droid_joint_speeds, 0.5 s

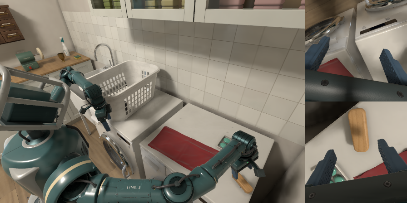R joints 97 55 -95 45 84 -82 -78, 570 -581 952, 17 -17 -97, -91 35 -22, 71. L joints 117 28 -89 123 -67 86 -121, 311 47 1045, 8 -6 -100, 58 81 0, 86. Torso joints 343. Camera 70 -585 1614, 55 59 -58, 69 -72 -7

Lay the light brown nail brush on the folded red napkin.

[0.00, 0.03, 0.03, -0.01, 0.02, 0.00, 0.02, 0.36, 0.00, 0.00, 0.00, 0.00, 0.00, 0.00, 0.00, 0.22, 0.000]
